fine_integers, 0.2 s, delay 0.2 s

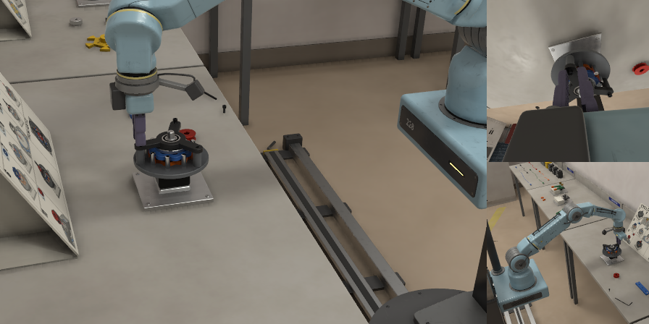R 732 40 117, 0 0 -100, -3 -100 0, 14. Base. Camera 921 1213 743, -26 -83 -49, -96 29 2
73183,3986,11696,-31373,545,29,1411,0,0,0

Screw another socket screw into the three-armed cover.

73206,4083,11696,-31373,545,29,11,0,-2,-1
